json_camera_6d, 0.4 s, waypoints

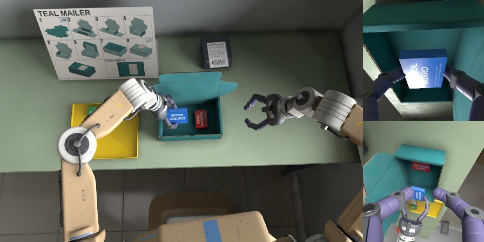R 217 -22 933, -48 10 87, 4 100 -9, 25, tips 0 -21 146, 0 21 147. L -26 -20 1069, 43 26 87, -4 -95 30, 50, tips 0 35 146, 0 -32 146. Base. Camera 1930, 0 -30 -96
{"right": {"position": [0.217, -0.022, 0.933], "rotation": [0.877, 0.004, 0.480, 0.042, 0.995, -0.086], "gripper": 0.025, "thumb": [0.000, -0.021, 0.146], "index": [0.000, 0.021, 0.147]}, "left": {"position": [-0.026, -0.020, 1.069], "rotation": [-0.904, 0.161, 0.397, -0.036, -0.952, 0.305], "gripper": 0.050, "thumb": [0.000, 0.035, 0.146], "index": [0.000, -0.032, 0.146]}, "base": [0.000, 0.000, 0.000]}

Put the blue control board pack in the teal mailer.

{"right": {"position": [0.217, -0.022, 0.934], "rotation": [0.879, 0.012, 0.478, 0.033, 0.996, -0.086], "gripper": 0.026, "thumb": [0.000, -0.022, 0.145], "index": [0.000, 0.021, 0.147]}, "left": {"position": [-0.016, -0.007, 1.131], "rotation": [-0.900, 0.163, 0.404, -0.038, -0.954, 0.299], "gripper": 0.035, "thumb": [0.000, 0.020, 0.143], "index": [0.000, -0.012, 0.141]}, "base": [0.000, 0.000, 0.000]}
